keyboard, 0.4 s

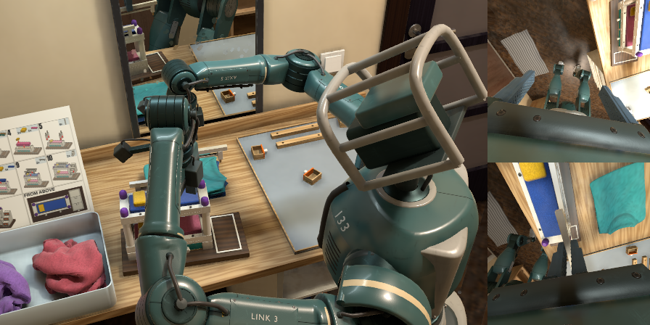R -148 922 1114, 1 100 0, -21 0 98, 9. L -125 771 767, 0 100 0, 28 0 96, 110. Base. Camera 1205, -1 65 76, 100 1 0

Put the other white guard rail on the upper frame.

R> a51 s64 e1 x9
